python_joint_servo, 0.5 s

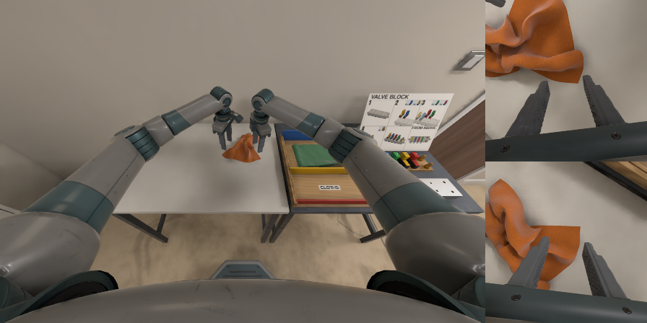R joints 67 16 -71 74 64 -93 -57, 703 -77 81, 3 1 -100, -94 -34 -3, 53. L joints 68 15 -71 68 64 -92 -65, 723 82 80, 3 -1 -100, -91 41 -3, 53. Torso joints 797. Base. Head 0 52. Camera 133 0 686, 61 0 -79, 0 -100 0
right.servo_j([1.167, 0.281, -1.235, 1.284, 1.112, -1.625, -0.996])
right.gripper.move(0.053)
left.servo_j([1.183, 0.258, -1.234, 1.192, 1.116, -1.604, -1.134])
left.gripper.move(0.053)
torso.move(0.797)
base.move(0.000, 0.000, 0.000)
head.move(-0.001, 0.907)

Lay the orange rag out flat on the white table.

right.servo_j([1.178, 0.242, -1.244, 1.188, 1.130, -1.620, -1.083])
left.servo_j([1.198, 0.217, -1.242, 1.078, 1.135, -1.594, -1.247])
head.move(0.000, 0.907)
